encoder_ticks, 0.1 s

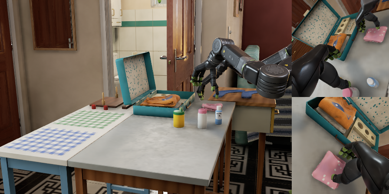R joints 58 19 -55 101 32 -99 54, 507 -50 72, -14 -1 -99, 99 5 -14, 62, tips 15 8 124, 21 86 125, 4 85 125, -13 86 122, -27 87 110. L joints 66 57 -50 115 73 -69 12, 487 192 178, 6 -5 -100, -77 63 -8, 82, tips 14 2 124, 22 -95 125, 4 -95 125, -13 -96 122, -28 -97 106. Torso joints 247. Base. Camera 239 1677 460, 34 -92 -22, -94 -34 -2
2710,2264,1425,3201,2412,927,2661,62,15,8,124,21,86,125,4,85,125,-13,86,122,-27,87,110,2796,2693,1484,3357,2883,1257,2185,82,14,2,124,22,-95,125,4,-95,125,-13,-96,122,-28,-97,106,247,0,0,2048

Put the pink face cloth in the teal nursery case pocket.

2695,2277,1422,3237,2394,928,2678,70,15,4,124,21,90,125,4,90,125,-13,90,122,-27,91,109,2796,2693,1484,3357,2882,1257,2185,82,15,1,124,21,-95,125,4,-95,125,-13,-96,122,-28,-97,106,248,0,0,2048
